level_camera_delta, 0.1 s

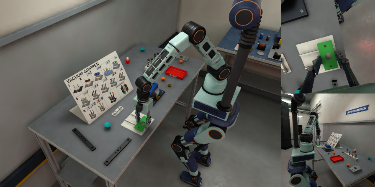R 12 973 871, 0 100 0, 84 1 -54, 55. Base. Camera 1857, 0 65 76, 100 0 0

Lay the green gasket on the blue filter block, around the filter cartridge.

R501479502500500500491
